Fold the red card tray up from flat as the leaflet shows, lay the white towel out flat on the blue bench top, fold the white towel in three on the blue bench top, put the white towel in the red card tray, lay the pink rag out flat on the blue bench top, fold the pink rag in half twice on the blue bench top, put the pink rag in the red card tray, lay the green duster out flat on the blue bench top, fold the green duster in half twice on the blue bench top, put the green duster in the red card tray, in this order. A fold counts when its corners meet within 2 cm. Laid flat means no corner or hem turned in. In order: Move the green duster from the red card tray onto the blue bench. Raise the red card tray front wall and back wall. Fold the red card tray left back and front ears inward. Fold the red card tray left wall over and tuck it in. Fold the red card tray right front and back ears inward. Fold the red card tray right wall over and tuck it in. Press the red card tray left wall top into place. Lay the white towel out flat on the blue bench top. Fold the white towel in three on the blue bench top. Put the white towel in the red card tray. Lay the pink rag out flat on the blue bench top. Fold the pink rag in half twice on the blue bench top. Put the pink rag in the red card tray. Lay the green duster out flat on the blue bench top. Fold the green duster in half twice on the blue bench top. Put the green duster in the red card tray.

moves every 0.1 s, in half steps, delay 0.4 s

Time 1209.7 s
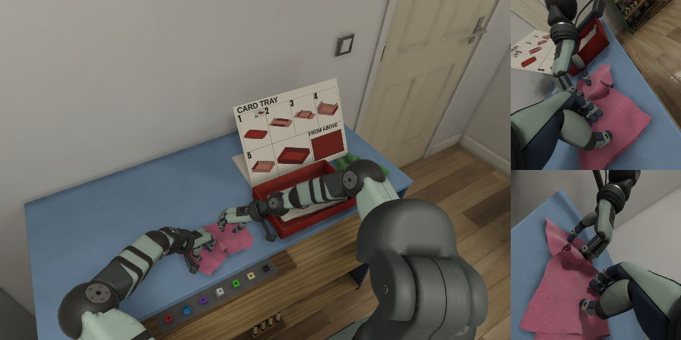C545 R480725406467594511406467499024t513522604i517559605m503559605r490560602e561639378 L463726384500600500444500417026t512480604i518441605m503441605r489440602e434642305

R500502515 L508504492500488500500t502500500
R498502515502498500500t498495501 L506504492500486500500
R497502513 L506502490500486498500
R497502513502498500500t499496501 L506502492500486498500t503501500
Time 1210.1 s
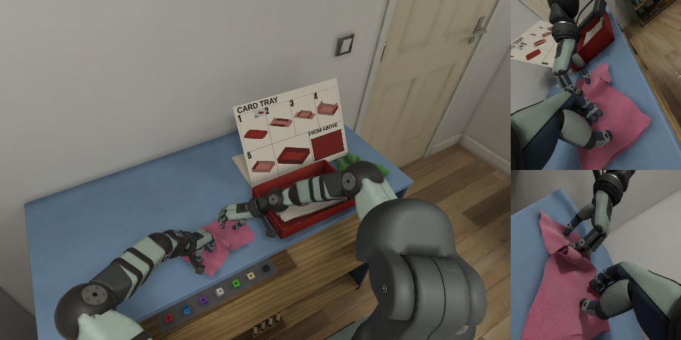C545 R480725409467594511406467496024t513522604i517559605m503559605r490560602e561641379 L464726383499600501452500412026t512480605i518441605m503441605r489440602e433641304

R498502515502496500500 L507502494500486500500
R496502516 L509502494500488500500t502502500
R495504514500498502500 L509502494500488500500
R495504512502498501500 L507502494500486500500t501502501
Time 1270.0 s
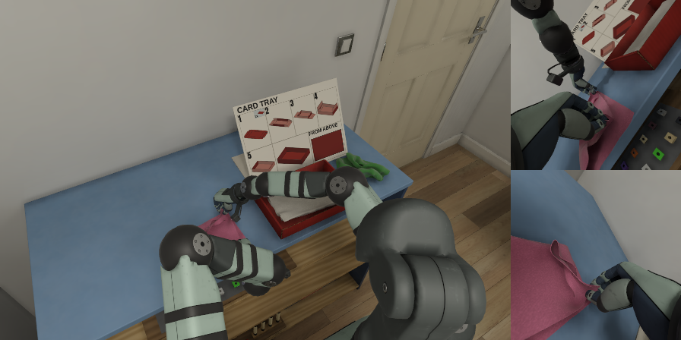C545 R475723421495600503415495553000t514538602i516549605m503546604r489543602e552642375 L493720378489595530532532411000t514461602i520457605m503455604r489460602e472630326

L513504501502500501500
L513502501
L513502501
L513502503
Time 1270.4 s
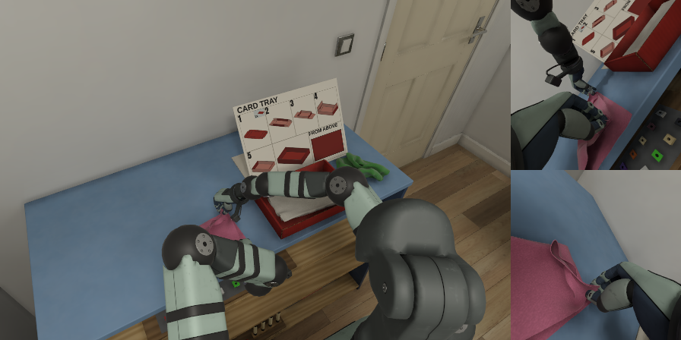C545 R475723421495600503415495553000t514538602i516549605m503546604r489543602e552642375 L494720379489594531532533411000t514461602i520457605m503455604r489460602e474631327

L511504503
L511506503
L513508503
L513506501
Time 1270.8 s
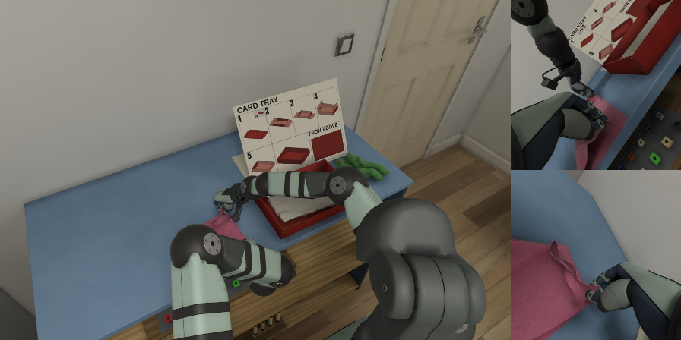C545 R475723421495600503415495553000t514538602i516549605m503546604r489543602e552642375 L497721380488594532532534411000t514461602i520457605m503455604r489460602e477632328

L511504501
hold
L501500498
hold
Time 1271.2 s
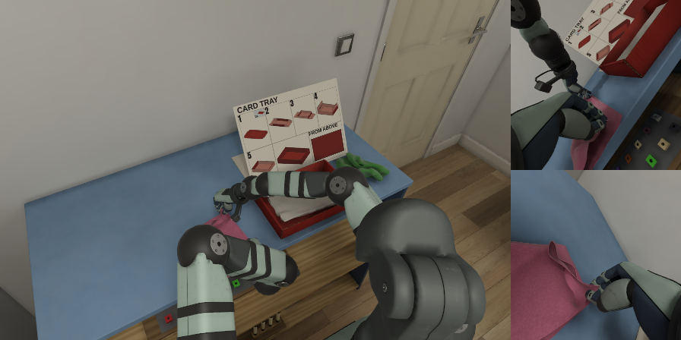C545 R475723421495600503415495553000t514538602i516549605m503546604r489543602e552642375 L500723381488594532532534412000t514461602i520457605m503455604r489460602e480634329

hold
L505500495500498500500
L509502494500494500500e508514506
L509502494502494500500
L507502494502494500500
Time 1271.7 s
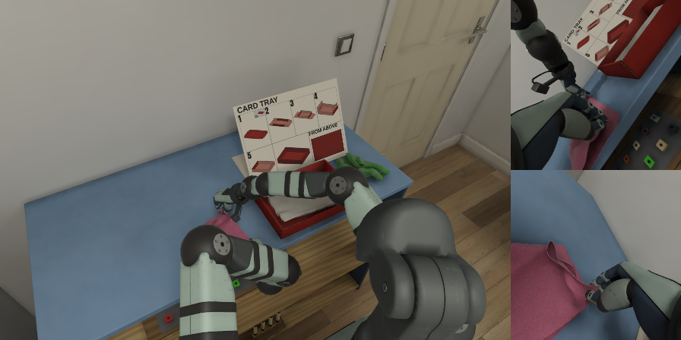C545 R475723421495600503415495553000t514538602i516549605m503546604r489543602e552642375 L500723382488594532532534412000t514461602i520457605m503455604r489460602e480635329

L509502494500494500500
L508500492500494500500
hold
hold
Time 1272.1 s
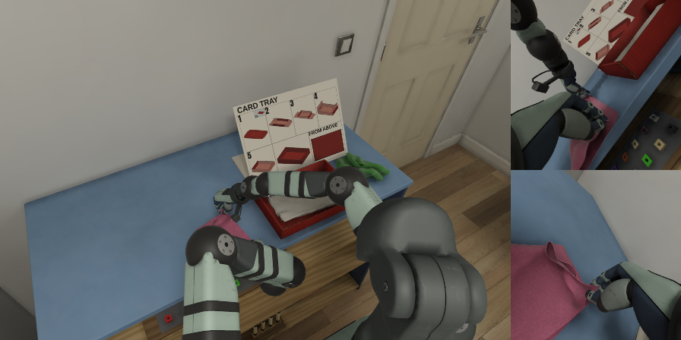C545 R475723421495600503415495553000t514538602i516549605m503546604r489543602e552641375 L502724381487594532536534413000t514461602i520457605m503455604r489460602e483637330

hold
hold
hold
hold
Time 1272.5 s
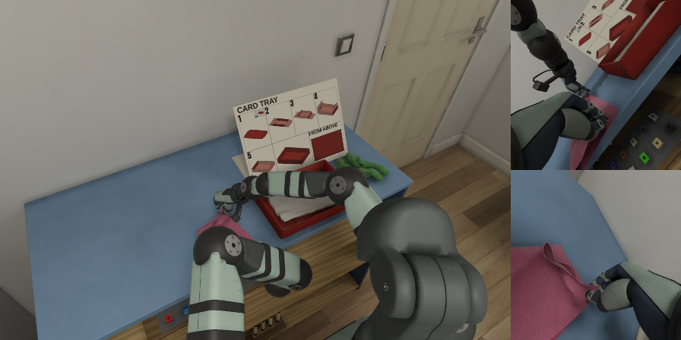C545 R475723421495600503415495553000t514538602i516549605m503546604r489543602e552641375 L503724380486594531538534414000t514461602i520457605m503455604r489460602e485638331

hold
R496498501 L496492499
R491498506 L492486500498500500500
R490498509 L490486500
R492498508 L490486500
R492498508 L490484500
R492498510 L492484500498498499500
R492498510 L490482500
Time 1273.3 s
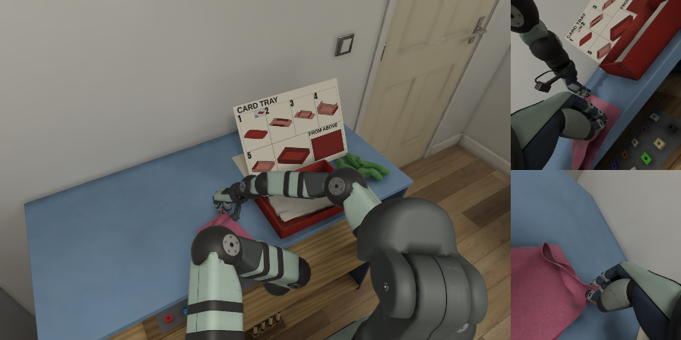C545 R474723422495600503415495553000t514538602i516549605m503546604r489543602e551643375 L502722381486594531538534414000t514461602i520457605m503455604r489460602e483636330

R492496510 L488480503498498499500
R490496511 L488480503498498499500
R492498508 L486478503498496499500
R492498508 L486478503498496499500
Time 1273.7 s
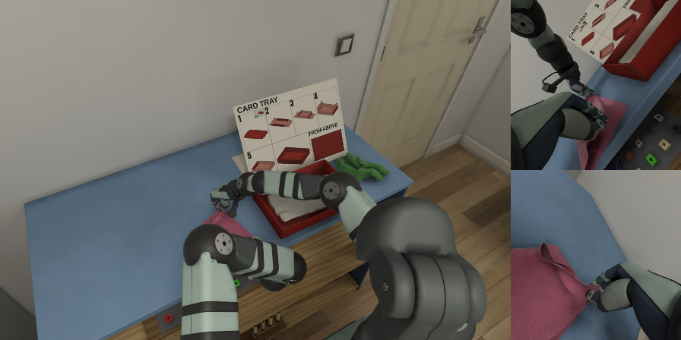C545 R472723425495600503415495553000t514538602i516549605m503546604r489543602e548646374 L500719381487595529539532414000t514461602i520457605m503455604r489460602e480633329

R493496512 L487480505498498499500
R495498505 L493488504
hold
L501498498
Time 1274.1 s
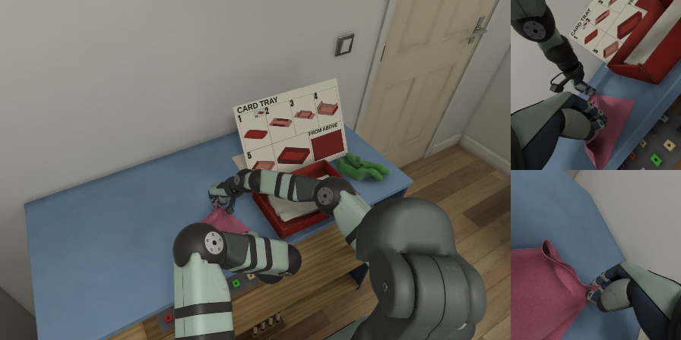C545 R470723428495600503415495553000t514538602i516549605m503546604r489543602e545649373 L497715382487595527541530414000t514461602i520457605m503455604r489460602e477629327

hold
hold
hold
R500498498 L497500503
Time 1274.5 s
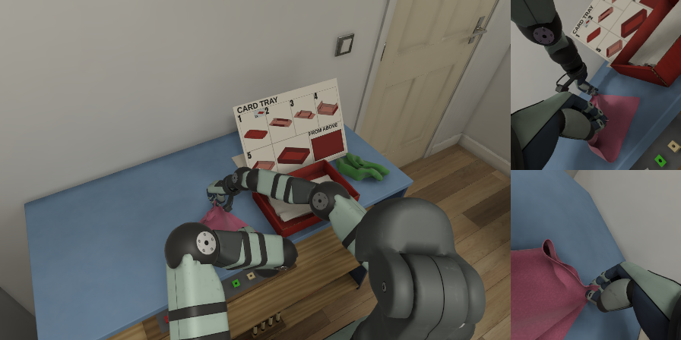C545 R468723429495600503415495553000t514538602i516549605m503546604r489543602e544651372 L496713384487596526541529414000t514461602i520457605m503455604r489460602e475628326

R500498500 L492502508500498500500
R500500500 L490504511
Rt501512495 L492506510
R501500498t500506497i501492497m500500499r500503500
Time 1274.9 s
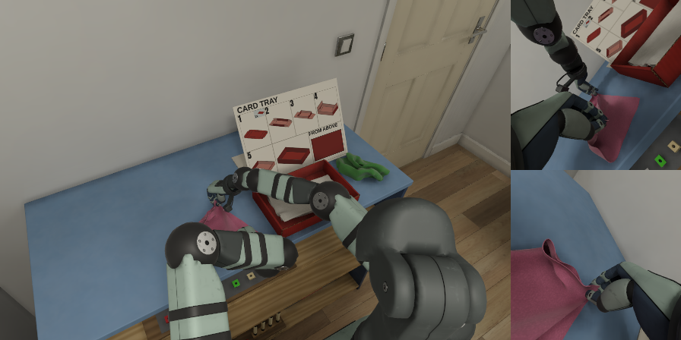C545 R469723429495600503415494553000t514538602i516549605m503546604r489543602e544651372 L495713384487596526541529414000t514461602i520457605m503455604r489460602e475628326

Rt499493501i501501499m500506500r500508500 L500500500
Rt499485502i501507500m500510501r500512500
Rt499483502i500509500m500511501r500508500
Rt499487502m500506501r500508500
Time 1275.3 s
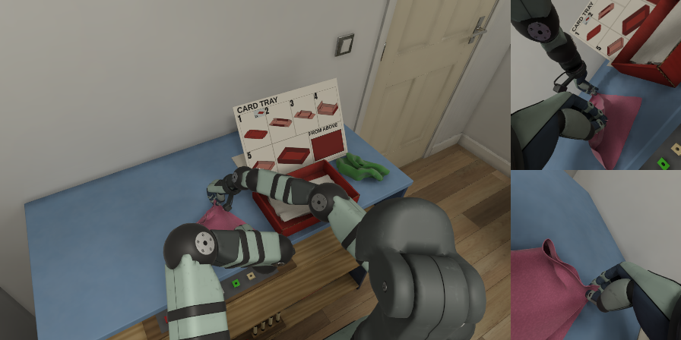C545 R468723430495600503415495553000t514538602i517549605m503546604r489543602e544652372 L494714386487596526542529414000t514461602i520457605m503455604r489460602e474629326

Rt500495501i500503500
hold
hold
hold
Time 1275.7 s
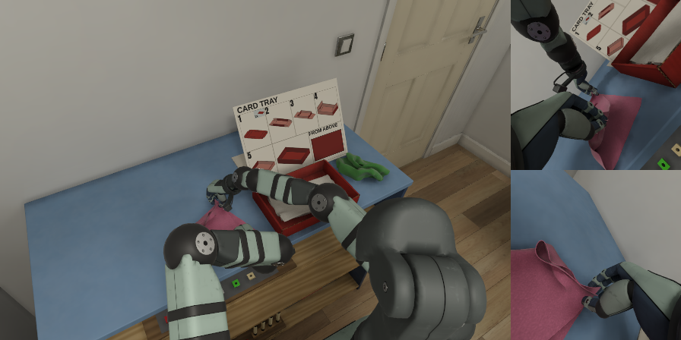C545 R468723430495600503415495553021t513523604i518556605m503557605r489554602e544652372 L494714386487596526542529414000t514461602i520457605m503455604r489460602e474629326

hold
hold
R503498495
hold
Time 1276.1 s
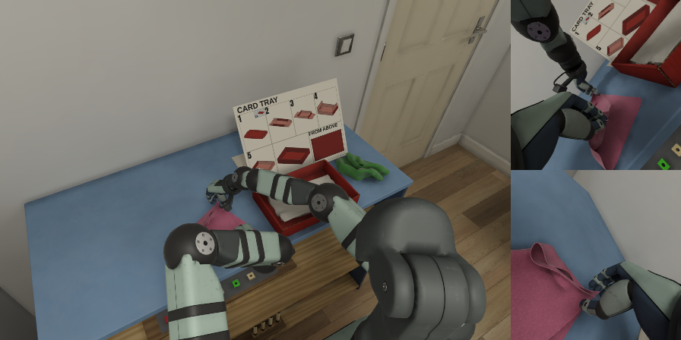C545 R468723430495600503415495553023t513522605i518557605m503557605r489558602e544652372 L494714386487596526542529414000t514461602i520457605m503455604r489460602e474629326

hold
hold
R503480497
R505462497
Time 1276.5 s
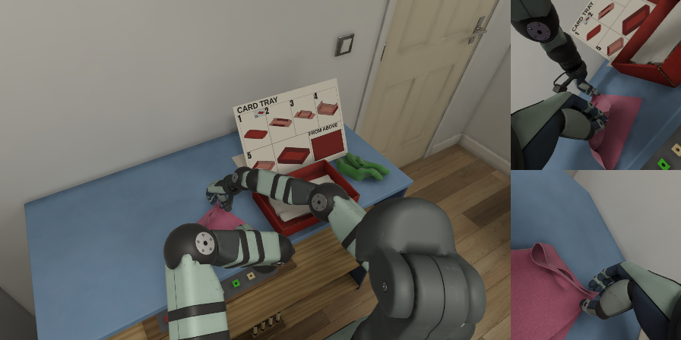C545 R468723430495600503415495553023t513522605i518557605m503557605r489558602e544652372 L494714386487596526542529414000t514461602i520457605m503455604r489460602e474629326

R505454497
R505460497
R509472494500488498500
R514484490499476496500t500501500i500499500m500499500r500499500 L500498498
R520490489499472496500
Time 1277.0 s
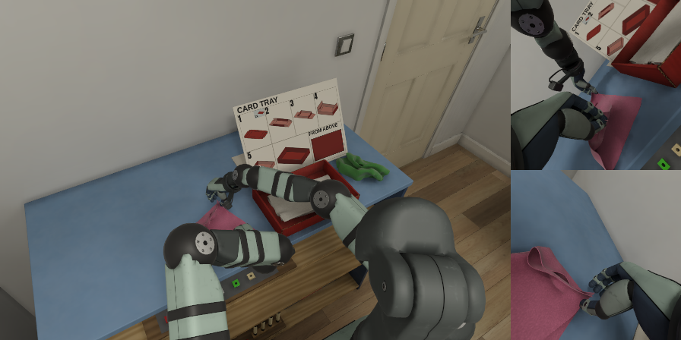C545 R469718430495600503415494553023t513522605i518557605m503557605r489558602e545647373 L494714386487596526542529414000t514461602i520457605m503455604r489460602e474629326

R522490490499470496500
R520490489499470496500
R518490489499472496500r500499500
R517488487499470494500
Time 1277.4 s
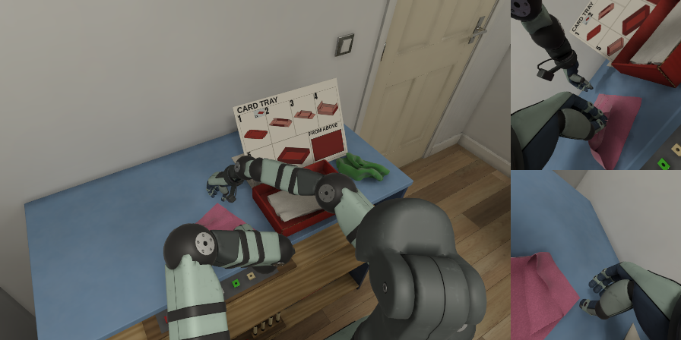C545 R471713429497600502410496543022t513522605i518557605m503557605r489557602e548643374 L494714386487596526542529414000t514461602i520457605m503455604r489460602e474629326

R517488487499470494500t500501500i500499500m500499500
R518488489499472496500
R520490489499472496500
R521498486500470494500
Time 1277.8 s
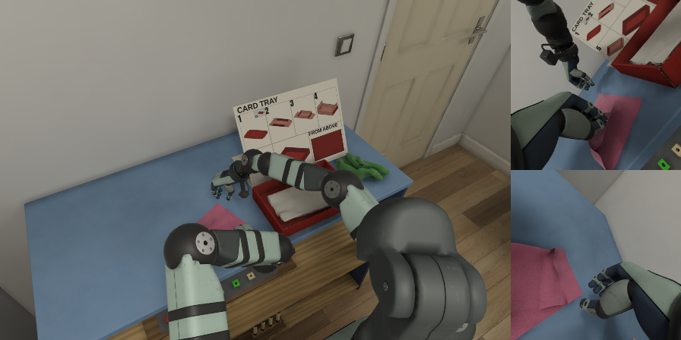C545 R475711427500600501402499522021t513522605i518556605m503556605r489556602e550643375 L494714386487596526542529414000t514461602i520457605m503455604r489460602e474629326

R523504484502468493500t500501500i500499500m500499500r500499500
R526506479502466493500
R526506481502468491500
R524506482502468491500
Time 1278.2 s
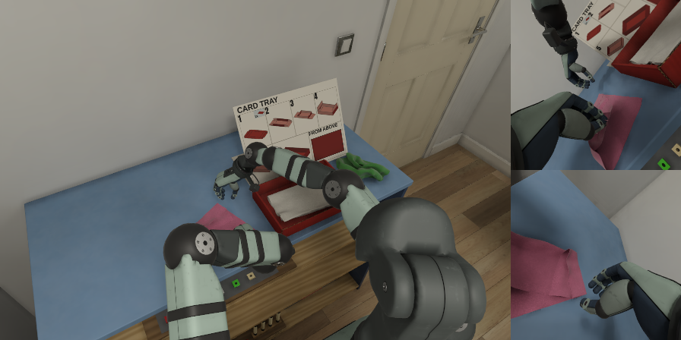C545 R479709425503600501400503500019t513523605i518555605m503555605r489556602e551644375 L494714386487596526542529414000t514461602i520457605m503455604r489460602e474629326

R524506480502466493500r500499500
R524504480502468493500
R524504480502468493500t500501500i500499500m500499500
R524504480502468493500t500504499
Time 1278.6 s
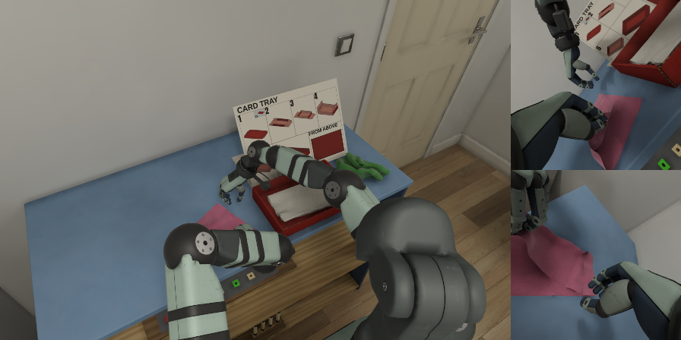C545 R485711422508600504404509475018t513524605i518554605m503554605r489555602e551645376 L494714386487596526542529414000t514461602i520457605m503455604r489460602e474629326

R522506482502468493500t500501500
R513516484502472493500
R504526484503476495500
R502532483503476495500
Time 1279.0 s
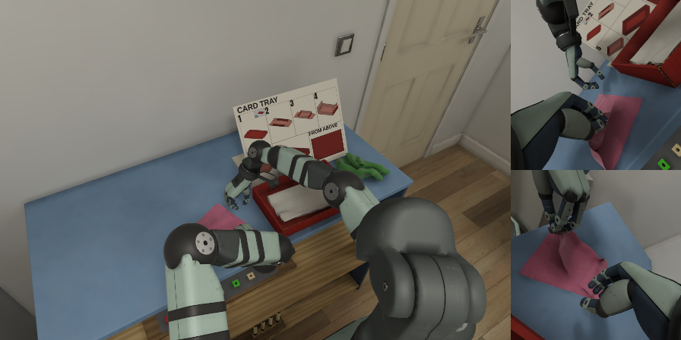C545 R490713419512599508414514452017t513524605i518554605m503554605r489554602e551645376 L494714386487596526542529414000t514461602i520457605m503455604r489460602e474629326

R502528485503478497500
R501518487501486498500
hold
hold
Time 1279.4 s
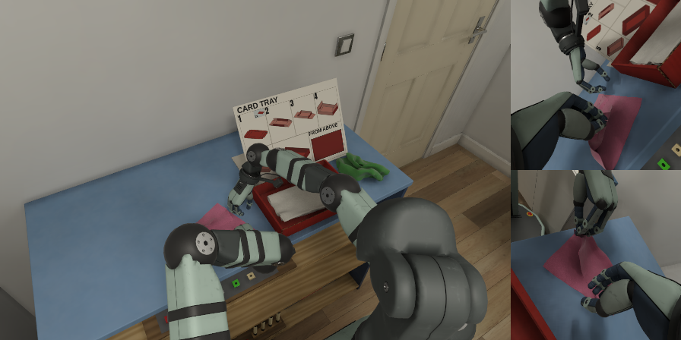C545 R492717417514598513426519435015t513525604i518553605m503554605r489554602e549649375 L494714386487596526542529414000t514461602i520457605m503455604r489460602e474629326

hold
R503504495
R503510497
R505512497
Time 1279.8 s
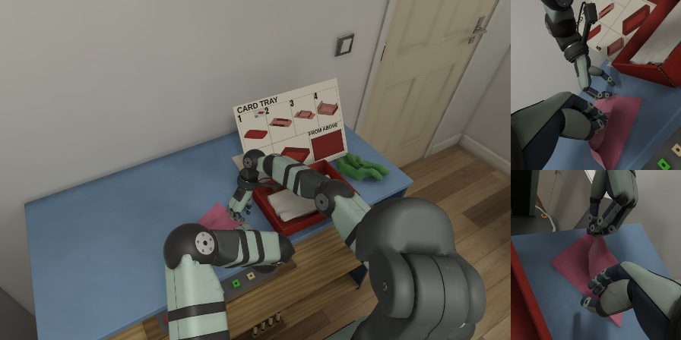C545 R492720415514598515432521429016t513525605i518553605m503554605r489554602e547651374 L494714386487596526542529414000t514461602i520457605m503455604r489460602e474629326

R507510494
R509512496
R508512498
R507512496
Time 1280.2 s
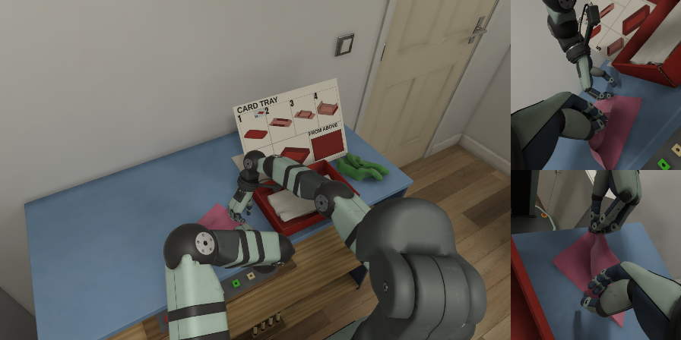C545 R493722416514598515432521430016t513525605i518553605m503554605r489554602e547653375 L494714386487596526542529414000t514461602i520457605m503455604r489460602e474629326

R505512497
R502506493500504500500 L497498495500504500500
R499502488500508500500 L493498489500506500500
R496502484500510500500i500502501 L489498490500506500500
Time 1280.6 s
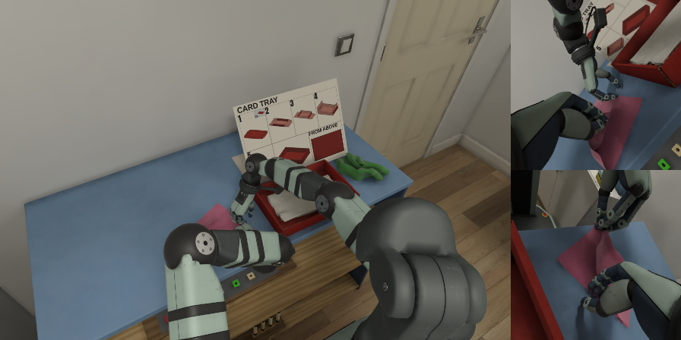C545 R494725416514598515432520430016t513525605i518553605m503554605r489554602e548654375 L494714386487596526542529414000t514461602i520457605m503455604r489460602e474629326

R496502483500510500500 L489498490500506500500
R496502483500510500500i500504501m500502501 L489496490500506500500
R496502483500510500500 L490496492500506500500
R496502484500510500500 L490498492500506500500
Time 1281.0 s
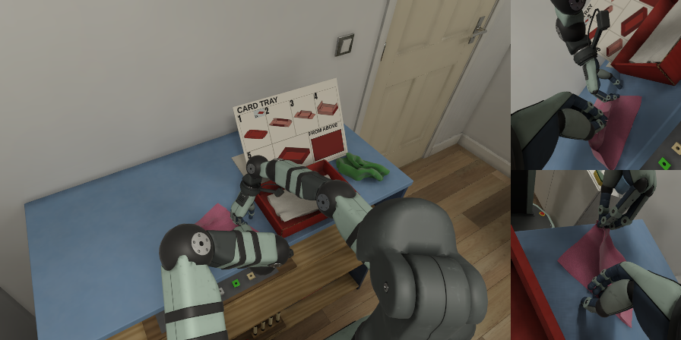C545 R494726414514598514429520433014t513525605i517551604m503552605r489554602e549651375 L493714385488596526539529413000t514461602i520457605m503455604r489460602e472628325

R496504484500510498500i501505502m500502501 L492498492500506500500
R494504485500510498500 L492498492502506500500
R494504483500510500500i501506502m500503501 L490498492500506500500
R494504483500508500500 L491498490500506500500
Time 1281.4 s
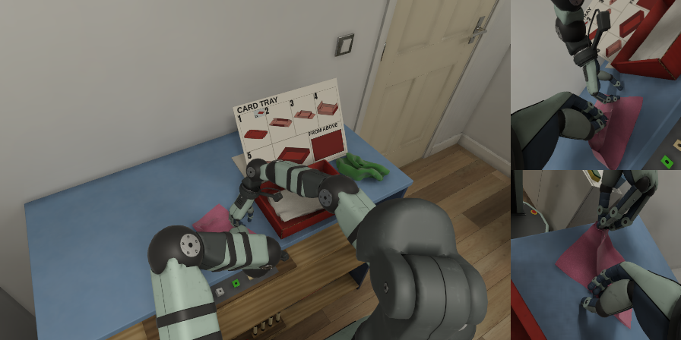C545 R493726412515598513424520439014t513525605i517551605m503552605r489554602e549647375 L490714384489596527535529411000t514461602i520457605m503455604r489460602e468627323

R494504485500508500500i500508501 L491498490500506500500e472504488
R494504483500510500500 L492498492500506498500i497510496
R494504483500510498500i500508501 L490498492500506498500
R494502483500510498500 L490496492500506500500
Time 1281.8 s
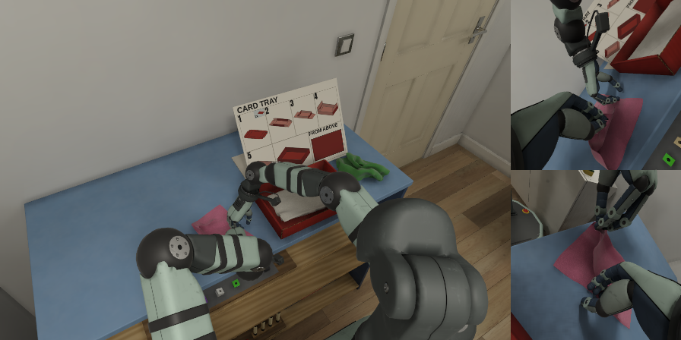C545 R491726410516598512419520444014t513525605i518551605m503553605r489554602e549644374 L489713383490596528531529409000t514461602i520457605m503455604r489460602e464626321

R494502483500510500500 L489498490500506500500
R496502483500510500500 L489498490500506500500t502487494i498511495
R496502484500510498500 L492498492500506500500
R497504488i501505502 L495498495
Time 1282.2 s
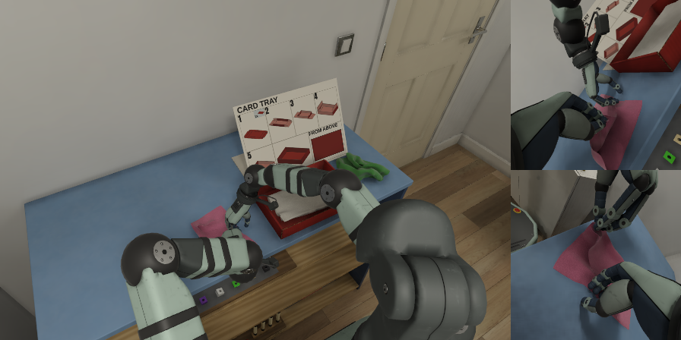C545 R490726407517598510416520450016t513525605i518554605m503554605r489554602e549641373 L487713381492596528526529408000t513461602i518457605m503455604r489460602e458626318

hold
R503504495500500500500i501505502
R503504495i501505501m500499500
hold
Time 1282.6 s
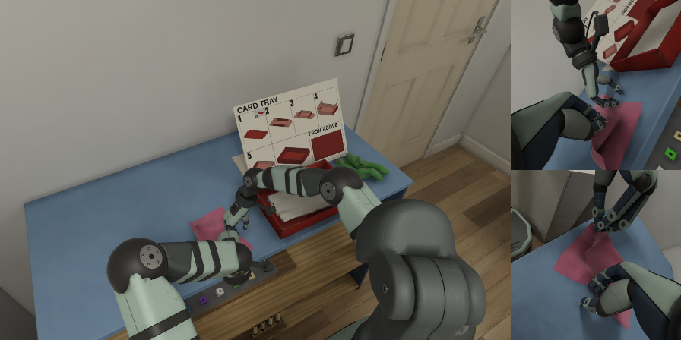C545 R489726405518598509413520456017t513525605i518554605m503555606r489554602e548639372 L485713380493596528523529407000t511461602i515457605m503454604r489460602e455626316

hold
Ri500504501
hold
L501500498
hold
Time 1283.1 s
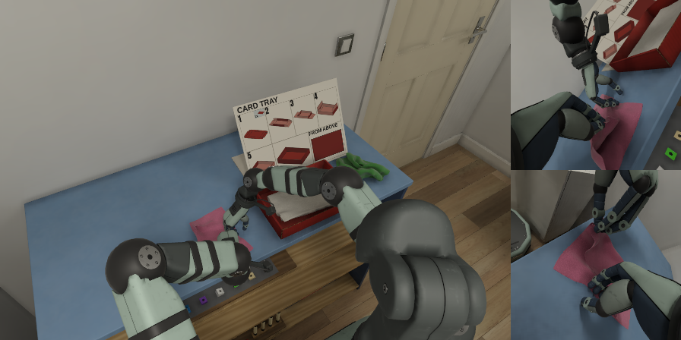C545 R489726405518598509413520456016t513525605i518554606m503554606r489554602e549638372 L484713380493596528523529407000t511461602i515457605m503454604r489460602e454626316

L504500501
Ri500504500 L510498506
L515498509
L517498510
L517498510
Ri500503501 L517498510
L517502508502500501500
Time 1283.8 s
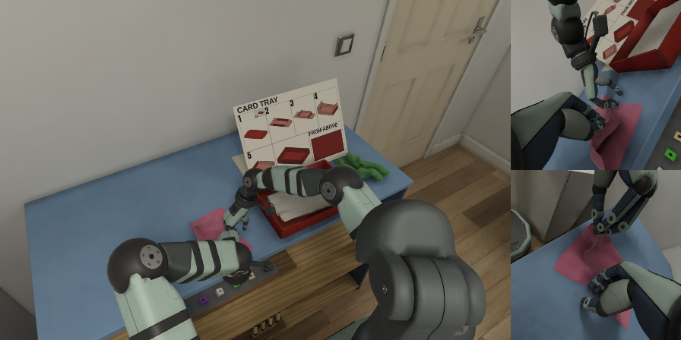C545 R489726405518598509413520456016t513525605i518554605m503554606r489554602e549638372 L486713381493596528523529407000t511461602i515457605m503454604r489460602e456626317

Ri501503501 L512508507
L512512505502500501500
L512510507504500501500
Ri500502501 L512510507
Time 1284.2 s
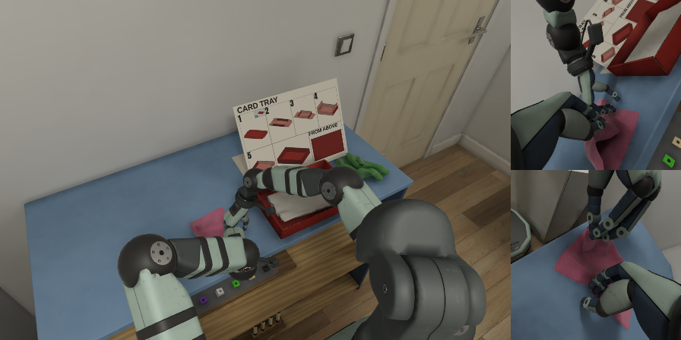C545 R489726405518598509413520456016t513525605i517554605m503554606r489554602e549638372 L489713384493596528523529407000t511461602i515457605m503454604r489460602e460627319

L508512506502500500500
L505508505
L502502501502500501500
hold
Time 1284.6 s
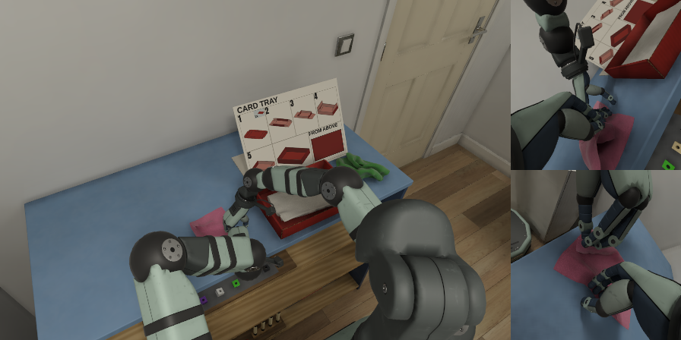C545 R489726405518598509413520456016t513525605i518554605m503554606r489554602e548638372 L492715386492595531523532408000t511461602i515457605m503454604r489460602e463629322

L501500498500500500500
hold
L494490493498498499500
L482476484493498498500
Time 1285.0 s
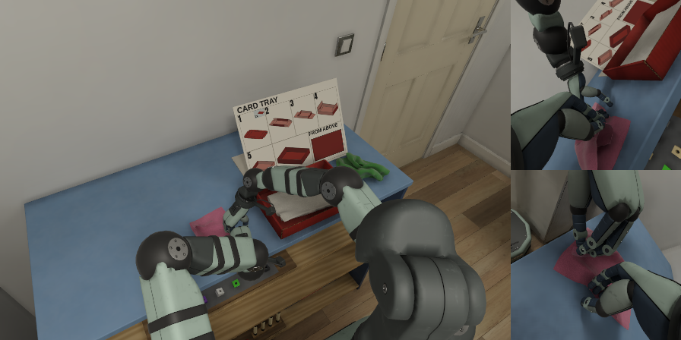C545 R489726405518598509413520456016t513525605i518554605m503554606r489554602e549638372 L493717387492594532523533408000t511461602i515457605m503454604r489460602e464630323

L474466480491496498500
Ri501502500 L472462478491496498500
R503504495 L471466476493494498500
R504502493500502500500 L473472474496494499500
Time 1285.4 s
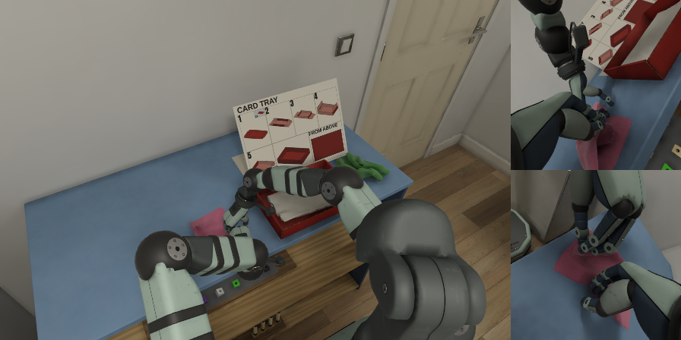C545 R489726405518598509413520456016t513525605i517554606m503554606r489554602e549638372 L491715386492595529524530408000t511461602i515457605m503454604r489460602e462628321

R506502490500504500500 L473478474496494499500
R506502490e505500503 L470478472498494499500e473488474
R506502490501502498500 L470478472498494500500
R506502490501504498500 L472478472496494501500
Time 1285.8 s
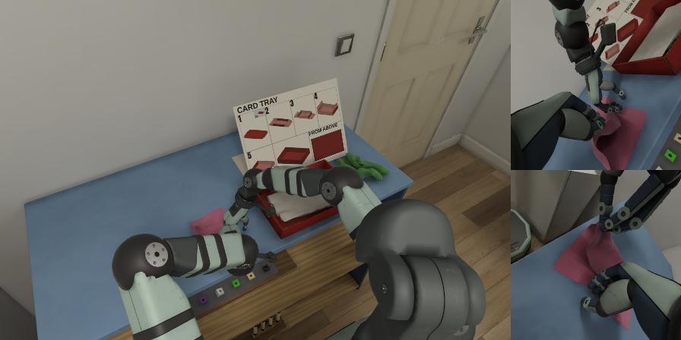C545 R489726404518598509412520456015t513525605i518553605m503553605r489554602e549638372 L485708380493597524528525407000t511461602i515457605m503454604r489460602e457622315

R508504490500504500500i500502501 L470484470496494499500
R509504487500504500500 L468494471498494499500
R507504486500504500500 L470500470498494500500
R507504486500504498500i500503501 L472500472498494500500
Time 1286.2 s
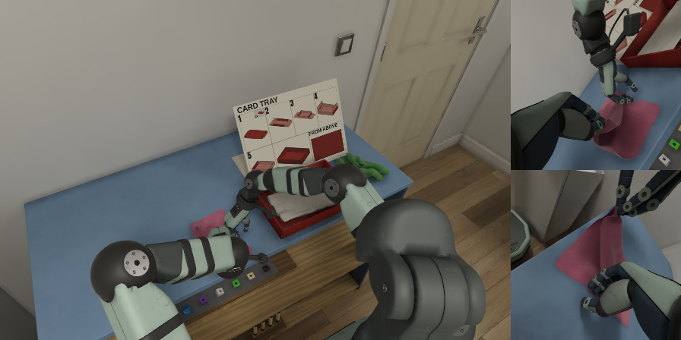C545 R490726403518598509411521459016t513525605i518553605m503553605r489554602e550636372 L478703375492597522532523408000t511461602i515457605m503454604r489460602e452618309

R509504485500504498500 L472500472500494500500
R509502485500504498500i500504501 L470498472500492500500
R509502487500504500500m500501500 L475498475498494500500e477506481
R507504488500504500500i500504501 L480504478498494500500
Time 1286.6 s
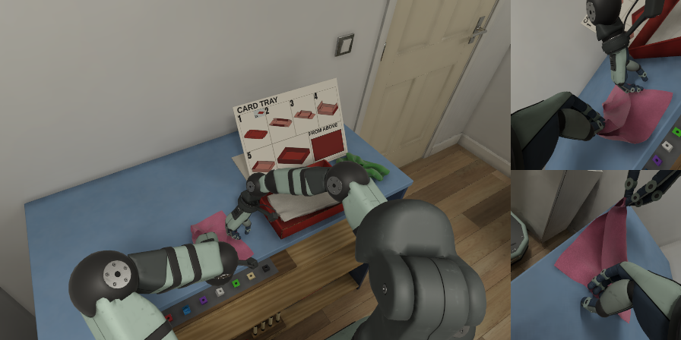C545 R491726401518598509410520462015t513525605i518553605m503553605r489554602e551634372 L471703369492598520536521409000t511461602i515457605m503454604r489460602e448616303

R507504488500506498500 L485510481500494500500
R507502488 L485510481500494500500
R507504488500504500500m500499500 L483510484500494500500
R507504488500504500500 L485508483500494500500
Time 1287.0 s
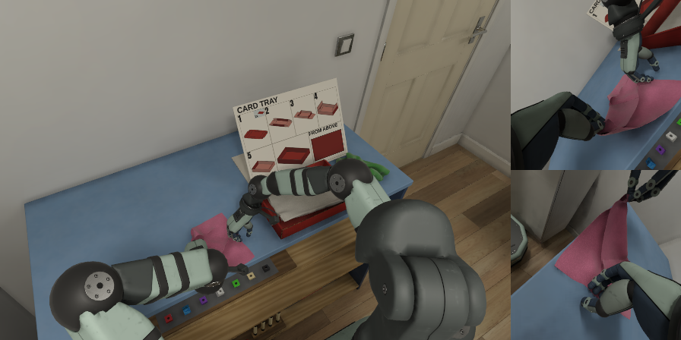C545 R492726398518598508409520464016t513525605i517553605m503554605r489554602e552631372 L465703363491598519541521411000t511461602i515457605m503454604r489460602e443617299

R508504490500504498500 L491506488500494500500
L497502495
R503504495500500500500
hold
